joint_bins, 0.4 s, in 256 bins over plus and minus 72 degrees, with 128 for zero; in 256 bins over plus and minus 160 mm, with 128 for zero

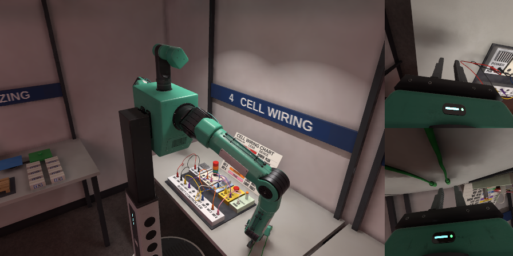R joints 38 67 -119 88 -92 -47 -18, 386 -436 35, 78 38 -50, -43 90 0, 27. L joints 75 75 -110 108 73 -58 39, 444 449 192, 0 0 -100, 0 -100 0, 27. Torso joints 878. Base. Camera -509 -1103 1089, 50 76 -42, 83 -55 -1

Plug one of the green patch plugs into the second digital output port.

126 123 129 122 129 126 129 62 128 128 128 128 128 128 128 62 128 128 128 128
